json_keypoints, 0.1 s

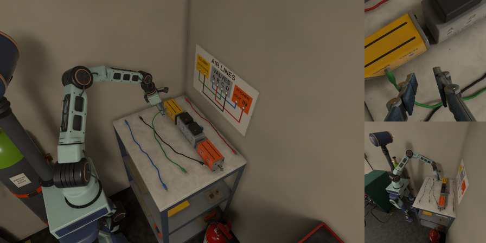R 565 319 974, 32 -7 -95, -25 -97 -1, 32. Base. Camera 132 -599 1947, 37 59 -72, 86 -51 2
{"arm": {"points": [526.4, 328.1, 1087.1, 571.0, 344.8, 973.9, 558.0, 294.0, 973.5]}, "base": [0.0, 0.0, 0.000]}

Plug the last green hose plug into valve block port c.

{"arm": {"points": [518.8, 280.6, 1088.3, 564.8, 286.8, 974.6, 541.6, 239.8, 974.8]}, "base": [-0.1, 0.0, 0.000]}
